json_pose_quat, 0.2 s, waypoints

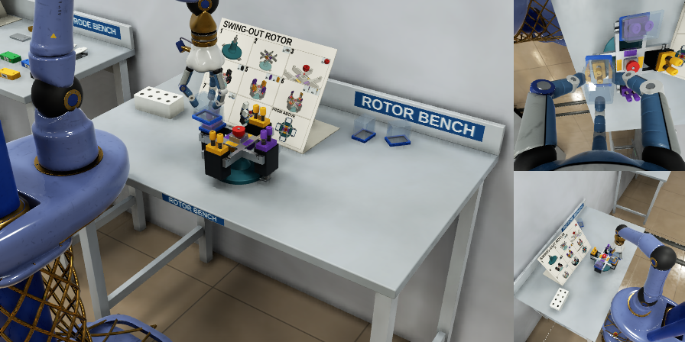R 334 -208 235, 1 1 -100, 77 -64 0, 42, tips 0 -30 146, 26 14 146, -23 14 146. Base. Camera -783 -1144 943, 69 49 -53, 57 -82 -1
{"arm": {"position": [0.334, -0.208, 0.235], "rotation": [0.001, -0.904, -0.427, -0.006], "gripper": 0.042, "thumb": [0.000, -0.030, 0.146], "index": [0.026, 0.014, 0.146], "middle": [-0.023, 0.014, 0.146]}, "base": [0.000, 0.000, 0.000]}

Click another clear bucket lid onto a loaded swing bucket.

{"arm": {"position": [0.331, -0.238, 0.218], "rotation": [-0.004, -0.873, -0.488, -0.004], "gripper": 0.028, "thumb": [0.000, -0.016, 0.140], "index": [0.007, 0.002, 0.138], "middle": [-0.006, 0.006, 0.139]}}
